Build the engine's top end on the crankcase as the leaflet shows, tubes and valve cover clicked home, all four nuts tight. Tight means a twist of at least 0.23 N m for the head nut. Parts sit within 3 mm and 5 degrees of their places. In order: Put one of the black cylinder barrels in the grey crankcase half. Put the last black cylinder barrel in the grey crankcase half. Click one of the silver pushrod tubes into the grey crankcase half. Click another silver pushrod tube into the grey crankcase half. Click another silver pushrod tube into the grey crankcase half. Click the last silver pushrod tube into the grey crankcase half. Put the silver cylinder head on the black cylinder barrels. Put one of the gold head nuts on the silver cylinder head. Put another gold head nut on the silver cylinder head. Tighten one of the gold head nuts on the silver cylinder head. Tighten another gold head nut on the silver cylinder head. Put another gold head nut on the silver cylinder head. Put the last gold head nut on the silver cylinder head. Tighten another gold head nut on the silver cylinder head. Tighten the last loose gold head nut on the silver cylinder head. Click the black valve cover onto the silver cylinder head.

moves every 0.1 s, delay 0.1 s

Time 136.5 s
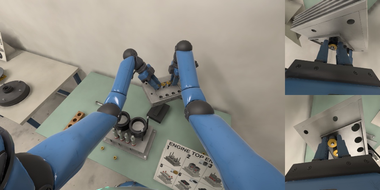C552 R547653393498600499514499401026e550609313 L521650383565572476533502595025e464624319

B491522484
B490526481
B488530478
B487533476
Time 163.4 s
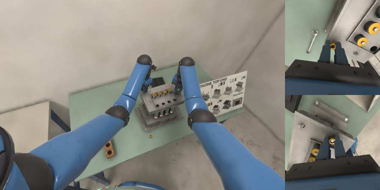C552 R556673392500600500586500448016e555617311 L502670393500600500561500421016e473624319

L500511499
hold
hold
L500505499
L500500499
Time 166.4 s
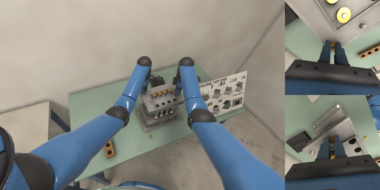C552 R557673391501600500473500404016e555617311 L502673392500600499440499420016e473624319

R500502500500552501500 L501501501500552500500
R500501500500552500500 L501501501500552500500
R500501500499552501500 L501501501500552500500
R500501500500552501500 L501501501500552500500
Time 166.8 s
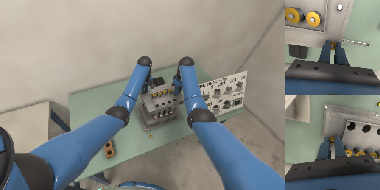C552 R556673391500600500413500451016e555616311 L502673392500600500401500485016e473624319

R500501500500552500500 L501501501500552500500
R500501500500551500500 L501501500500552500500
R499501500500551501500 L501501500500552500500
R499501500500551501500 L501501500500552500500
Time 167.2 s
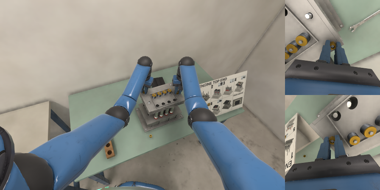C552 R556673391500600500402500518016e555616311 L502673392499600500414500551016e473624319

R499501499500551500500 L500501500500552500500
R499501499500552500500 L500501500500553500500
R499501499500552501500 L500501500500552500500
R499501499500551501500 L500501501500552500500
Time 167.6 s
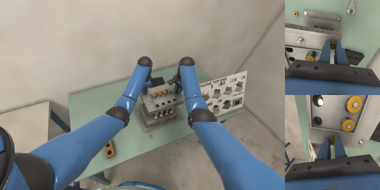C552 R556673391500600500444500583016e555617311 L502673392500600500476500597016e473625318

R499501500500551500500 L500501501500552500500
R499501500500551500500 L500501501500552500500
R499501500500551501500 L499501501500552500500
R499501500500551501500 L500501501500552500500
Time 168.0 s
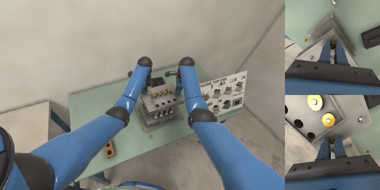C552 R556673391500600501518499598016e555617311 L502673392500600500552500586016e473625319

R499501500500552500500 L500501501500552500500
R499501500500552500500 L500501502500552500500
R499501500500551500500 L499501502500552500500
R499501500500547500500 L499501502501549500500
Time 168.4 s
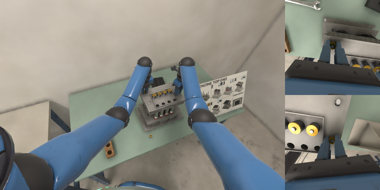C552 R556673391501600500588499548016e555617311 L502673392500600500599500514016e473625318

R499500500500529500500 L500501502501530500500
R499500500500510500500 L500501502500511500500
hold
R499500500500500500500
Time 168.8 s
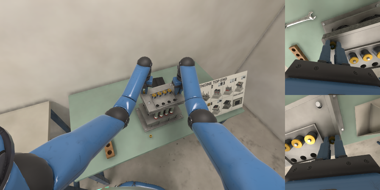C552 R556673391501600500597499523016e555617311 L502673392500600500599500487016e473625318

hold
R499500500500499500515 L500501502501500499515
R499500500500499500511 L500501502501500499511
L500501502500500500500
hold
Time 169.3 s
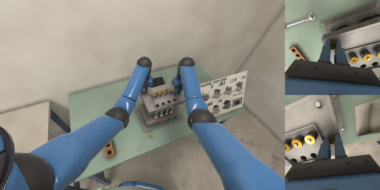C552 R556673391501600500597499523027e555618311 L502673392500600500599500487018e473625318

R499500501
hold
R499500500500496500500 L500499499500496500500
R499498500500478500500 L500499499500477500500
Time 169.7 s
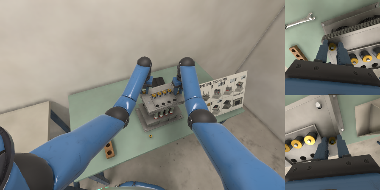C552 R556673391501600500597499526027e555617310 L502673392500600500599500489027e473625318

R500497499500458500500 L500499500500458500500
R500497500500449500500 L500499500500449500500
R499497498500447501500 L500499499501448500500
R500497499500447501500 L499499499501448500500
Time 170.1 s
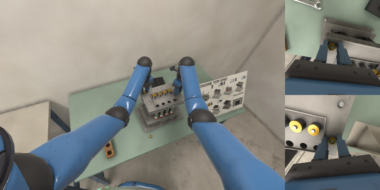C552 R555672391500600501556500583027e555617310 L502673392500600501582500557027e473625317

R500498499500448500500 L499499499500447500500
R500498500500448500500 L500499500500447500500
R500500501500447500500 L500500501500447500500
R500500501500448500500 L500500501500447500500
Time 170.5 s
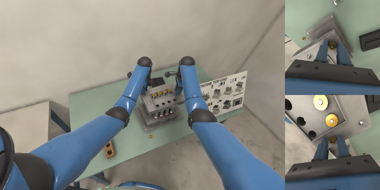C552 R555672391499600500480499598027e555617311 L502673392500600501516499599027e473625318

R500500500500448500500 L500500500500447500500
R500499499500447500500 L500499499500448500500
R500499499500448500500 L500499499500448500500
R500499499500448500500 L500499499500447500500
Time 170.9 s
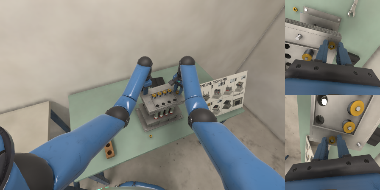C552 R556672390499600500421499562027e555617311 L502673392499600500448499585027e473624318

R500500500500447500500 L500500499500447500500
R500500500500447500500 L500500500500448499500
R500500500500448500500 L500500500500448499500
R500500500500448500500 L500499500500447500500
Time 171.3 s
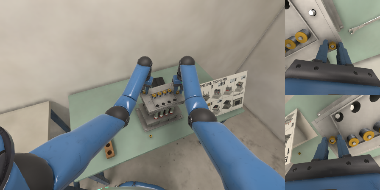C552 R556672390499600499403499476027e555617311 L502673392500600500401500512027e473624318

R500500499500448500500 L500499499500447500500
R500499499500448500500 L500500499500448500500
R499499499500447500500 L500500500500447500500
R499499500500447500500 L500499500500447500500
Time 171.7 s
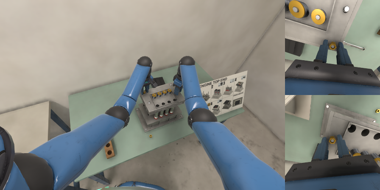C552 R557672390500600499441499419027e555617311 L502673392500600499417500445027e473624318

R500500500500448500500 L500499500500448500500
R500501500501448500500 L500500500500448500500
R500501500501448500500 L500500500500447500500
R500501500500448500500 L500500499500447500500
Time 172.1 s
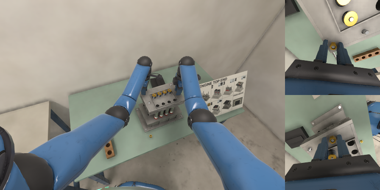C552 R557672391500600500527500404027e555617310 L502673393500600499492499400027e473624318

R500501500500451500473 L500500499501451500473
R500501499500470500500 L500500500501470500500
R500500499500490500500 L500499500500490500500
hold
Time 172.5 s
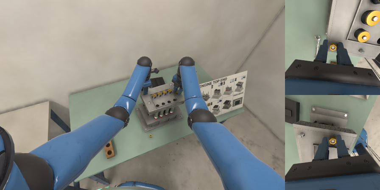C552 R556673391500600500567499426017e555617311 L502673393500600500539500408021e473624318

hold
R500499501500500500500 L500500501
R500499501500503500500 L500500501500503500500
R500499501500522500500 L500500501500522500500
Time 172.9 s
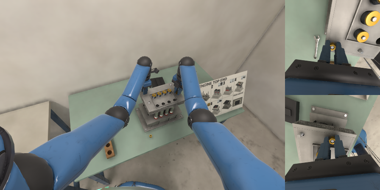C552 R556673391500600500567499426016e555617311 L502673393500600500538499408016e473624318

R500499501500543500500 L499500501500543500500
R500499500500551500500 L499500501500552500500
R500499500500552500500 L499500501500553500500
R500499500500552500500 L499500501500553500500
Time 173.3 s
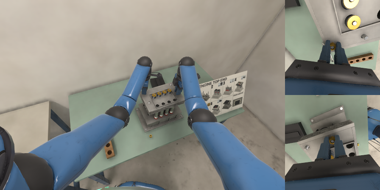C552 R556673391500600500501500400016e555617311 L503673392500600499467499406016e473624318

R500499500500552500500 L499500502500553500500
R500499500500553500500 L499500502500554500500
R500499500500553500500 L499500502500554500500
R500499499499552500500 L499500502500553500500
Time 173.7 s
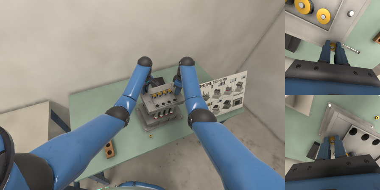C552 R556673391500600500429500430016e555617311 L503673392500600499409499458016e473624319

R500499499499552500500 L500500503500553499500
R499499499500552500500 L500500503501554499500
R499499499500553500500 L500500503501554500500
R499499499499553500500 L500500503501553500500
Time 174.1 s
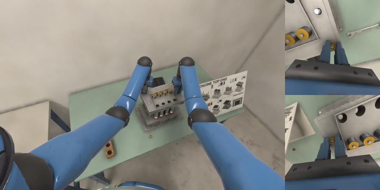C552 R556673390500600501400500503016e555617311 L502673391499600499407500537016e473624319

R499499499499552501500 L501500503501553499500
R499499499500552501500 L501500503501554499500
R499499499499552500500 L501500503501554499500
R498499499499552501500 L501500502501554499500
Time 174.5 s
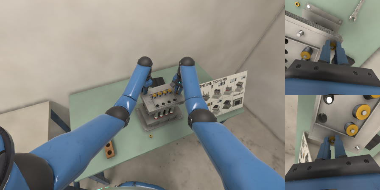C552 R556673391500600500432500574016e555617311 L502673391499600499462500593016e474624318

R498499499500552501500 L501500502501553499500
R498499500500552500500 L502500502500553499500
R498499500500553500500 L502500502500554499500
R498499500500553501500 L502500501500554499500
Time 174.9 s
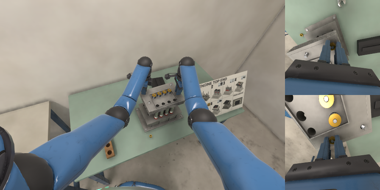C552 R556673391500600500506500600016e555617311 L501673392499600500540501591016e473624318

R498499500500552501500 L502500501500554499500
R498499500500552500500 L502500501500554499500
R498499500500552500500 L501500501500553499500
R499499501501552500500 L501500500500554499500
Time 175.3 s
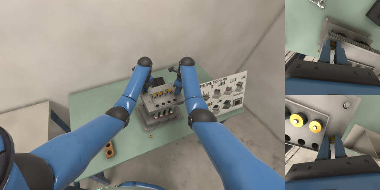C552 R556673391500600500576500565016e555617311 L501673392499600501594500534016e473625318

R499499501501549500500 L501500500500550499500
R499499501501530500500 L501500500500531499500
R499499501501510500500 L500500500500511499500
hold
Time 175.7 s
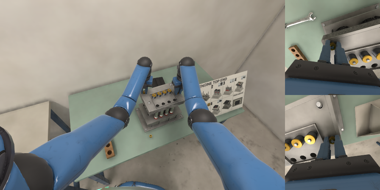C552 R556673391501600500597499523016e555617311 L502673393500600501599500487016e473625318

hold
R499499501500500500515 L500500500500500500515
R499499501500500500511 L500500500500500500511
hold
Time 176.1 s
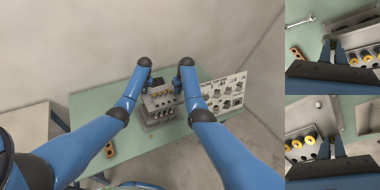C552 R556673391500600500597500523023e555617311 L502673393500600501599500486016e473625318

hold
hold
hold
R500500499500496500500 L500499500500496500500
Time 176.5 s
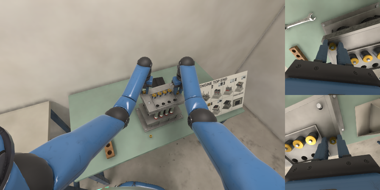C552 R556673391500600500597500523027e555617311 L502673393500600501599500486027e473625318

R500499499500477500500 L500499500500477500500
R500498500500457500500 L500499500500458499500
R500498500500449500500 L500500499500449499500
R500498500500448500500 L500500499500447500500
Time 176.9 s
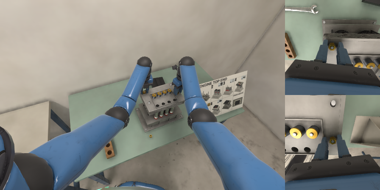C552 R555672391500600500578500562027e555617311 L502673392500600501596499530027e473625318

R500498499500448500500 L500499500500448500500
R500498499500447500500 L500498500500448500500
R500499499500447500500 L500499500500447500500
R500500500500448501500 L500500500500447500500
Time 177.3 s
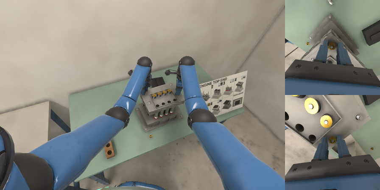C552 R555672391500600501499499600027e555617311 L502673392500600501535499594027e473625318

R500500500500448500500 L500500499499448500500
R500499500500447500500 L500500499499448500500
R500500499500447500500 L500499500500447500500
R500499500500447500500 L500499500500447500500
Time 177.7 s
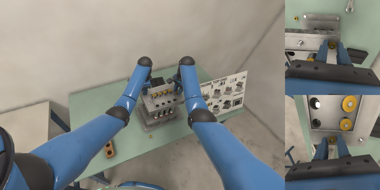C552 R556672390499600500427499569027e555617311 L502673392499600500457500590027e473624318

R500499500500447500500 L500499500500447500500
R500499500500448500500 L500500500500448500500
R500500499500448500500 L500500500500448500500
R500500499500447500500 L500499499500447500500
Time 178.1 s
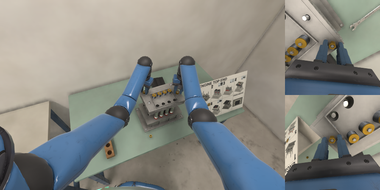C552 R556672390499600500400499506027e555617311 L502673392500600499409500541027e473624319

R500500500500447500500 L500499499500447500500
R500500500500448500500 L500500499500448500500
R500499500500448500500 L500500500500448500500
R500499499500448500500 L500500500500447500500
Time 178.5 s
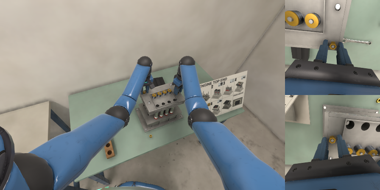C552 R557672390499600499434499425027e555617311 L503673392500600499411500454027e473624319

R500499499500447500500 L500499500500447500500
R500500500500447500500 L500499499500447500500
R500501500501447500500 L500500499500448500500
R500501500501447500500 L500500500500448500500
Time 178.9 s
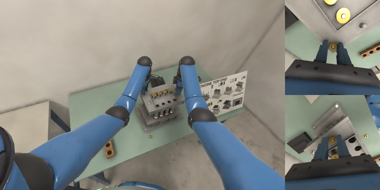C552 R557672391500600499499499400027e555617311 L503673392500600499463499407027e473624318

R500501499500448500500 L499500500500447500500
R500501500500451500473 L499499500500451500473
R499501500500470500500 L500500499500470500500
R500500500500490500500 L500500499500489500500
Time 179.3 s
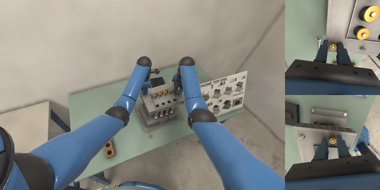C552 R556673391500600499568500427019e555617311 L502673393501600500537499407027e473624318

hold
hold
hold
R500499500501504500500 L500500501501504500500
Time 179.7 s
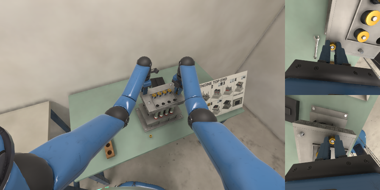C552 R557673391500600499569499428016e555617311 L502673392501600499538499408016e473625318

R499499500501522500500 L500500501501523500500
R499499500500542500500 L499500501500543500500
R499499500500551500500 L499500501500551500500
R500499500500552500500 L499500501501553500500
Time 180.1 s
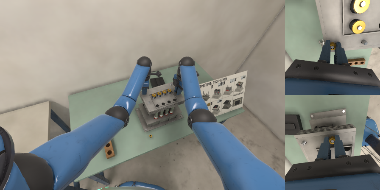C552 R556673391500600500522500403016e555617311 L502673392501600499486499401016e473624318

R500499500500553500500 L500500501501553500500
R500499500500553500500 L500500502500553500500
R500499500500552500500 L500500502500554500500
R499499500500553500500 L500500502501554500500
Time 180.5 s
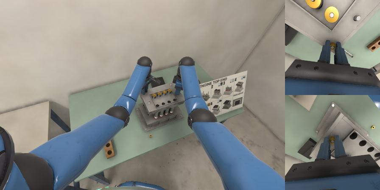C552 R557673391500600500446500416016e555617311 L503673392500600499419499441016e473624319

R499500500500553500500 L500500502501554500500
R499500500500552500500 L500500502500554500500
R499500500500552500500 L500499502500553500500
R499499500500553500500 L500499502501553499500
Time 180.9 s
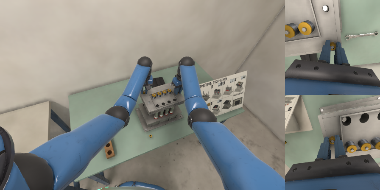C552 R556673390500600500402500481016e555617311 L502673392499600499402499517016e473624319

R499499499500553500500 L500499502500554499500
R499499499500553500500 L500499502500554500500
R499499499500553500500 L500499502501553499500
R499499499500552500500 L501499502501553499500
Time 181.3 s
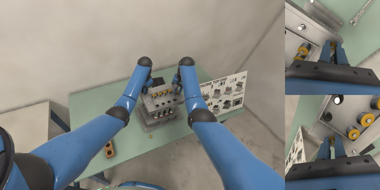C552 R556673390500600500419500559016e555617311 L502673391499600499445500583016e473624318

R499499499500552500500 L501499502501553499500
R499499500500553500500 L501499502501554499500
R499499500500553500500 L501499502501554499500
R499499500500552500500 L501499502501553499500
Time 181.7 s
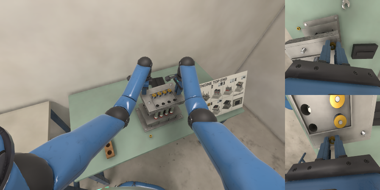C552 R556673391500600500486500599016e555617311 L501673392499600500522500598016e473625318

R499499500500552500500 L501499501500553499500
R499499500500553500500 L501499501500554499500
R499499500501553500500 L501499501500554499500
R499499500501552500500 L501499501500553499500
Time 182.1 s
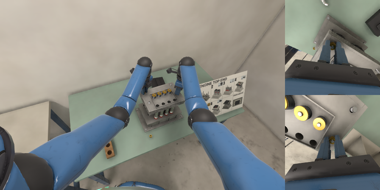C552 R556673391500600500562500579016e555617311 L501673392499600500585500552016e473625318

R499499500500552500500 L501499501500553499500
R499499500500549500500 L501499501500550499500
R499499500500531500500 L501499501501532499500
hold
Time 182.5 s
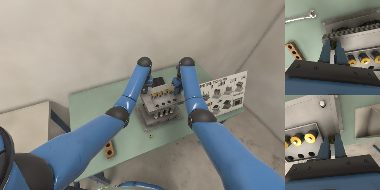C552 R556673391500600500597500525016e555617311 L502673392500600500599500489016e473625318

hold
hold
R499499500500500500515 L500499501500501500514
R499499500500500500511 L500499501500501500511
hold
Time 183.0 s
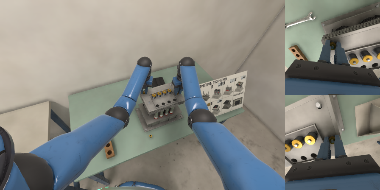C552 R556673391500600500597500523016e555617311 L502673392500600500599500487016e473625318

hold
hold
hold
R499499499500488500500 L500500499500489499500
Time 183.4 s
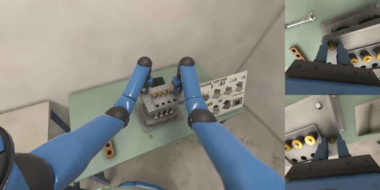C552 R556673391501600500597499523027e555617311 L502673393500600500599500487027e473624318

R499498499500468500500 L500500499500468500500
R500498499500455500500 L500499500500455500500
R500498500500451500500 L500498500500451500500
R501498500500450500500 L500499499500450500500
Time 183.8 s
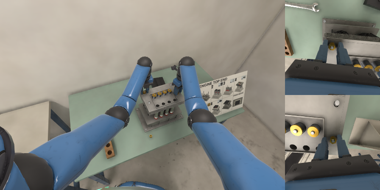C552 R556672391501600500567499574027e555617311 L502673392500600500589500545027e473624318

R501499500500450501500 L500499499500450500500
R500499500500451501500 L500500500500450500500
R500499500500451500500 L500500500500451500500
R500499500500450500500 L499499499500451500500
